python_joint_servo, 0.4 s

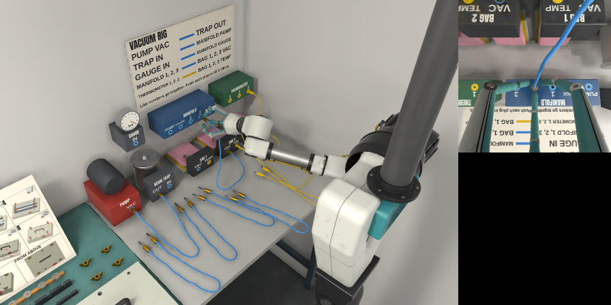R joints 18 32 -27 92 -8 -38 -12, 773 -335 192, 93 -6 -37, 24 85 47, 26, tips 0 -19 199, 17 10 200, -16 10 199. Torso joints 533. Base. Camera -149 555 1101, 51 -57 -64, -74 -67 0
arm.servo_j([0.319, 0.555, -0.463, 1.603, -0.138, -0.656, -0.208])
arm.gripper.move(0.026)
arm.move_thumb(0.000, -0.019, 0.199)
arm.move_index(0.017, 0.010, 0.200)
arm.move_middle(-0.016, 0.010, 0.199)
torso.move(0.533)
base.move(0.000, 0.000, 0.000)

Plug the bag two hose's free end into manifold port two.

arm.servo_j([0.319, 0.558, -0.462, 1.606, -0.135, -0.659, -0.208])
arm.gripper.move(0.015)
arm.move_thumb(0.000, -0.014, 0.199)
arm.move_index(0.012, 0.007, 0.199)
arm.move_middle(-0.012, 0.007, 0.199)
